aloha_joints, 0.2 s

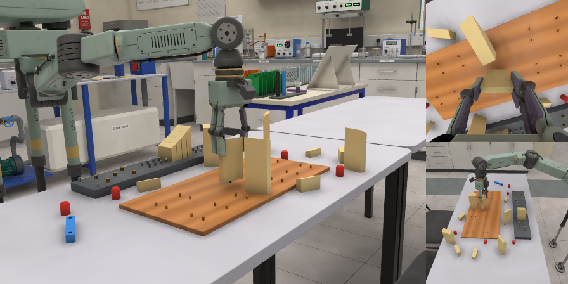R joints 22 106 -96 55 -73 95 53, 881 63 858, 0 0 -100, -36 -93 0, 53. Torso joints 550. Base. Camera 1468 -701 1081, -63 75 -22, 77 64 -4
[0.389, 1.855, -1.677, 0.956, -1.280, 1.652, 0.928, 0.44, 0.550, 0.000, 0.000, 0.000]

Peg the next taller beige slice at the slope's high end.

[0.377, 1.911, -1.639, 0.938, -1.257, 1.718, 0.802, 0.33, 0.550, 0.000, 0.000, 0.000]
